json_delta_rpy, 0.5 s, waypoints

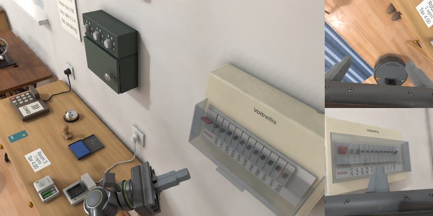R 390 -649 1313, 21 -88 42, -97 -23 0, 0. L 642 234 1094, 0 0 -100, 0 -100 0, 110. Camera 32 -595 1801, 77 2 -64, 7 -100 6

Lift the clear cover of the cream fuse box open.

{"right": {"position": {"x": 16.0, "y": -34.6, "z": -38.4}}, "left": {"position": {"x": -0.1, "y": 0.0, "z": 0.1}, "rotation": {"roll": -0.1, "pitch": -0.1, "yaw": 0.0}}}
